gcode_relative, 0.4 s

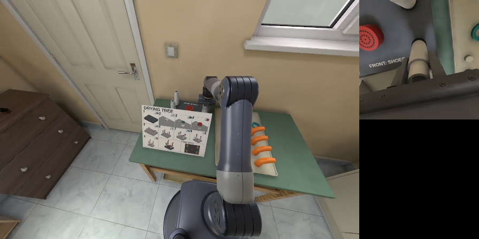R 632 92 153, 0 0 -100, 0 -100 0, 37. Base. Head 10 51. Camera 17 167 769, 63 11 -77, 17 -99 0

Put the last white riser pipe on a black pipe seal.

G91 G1 X-0.2 Y0.1 Z-10.9 A0.0 B0.0 C0.0 S0.0
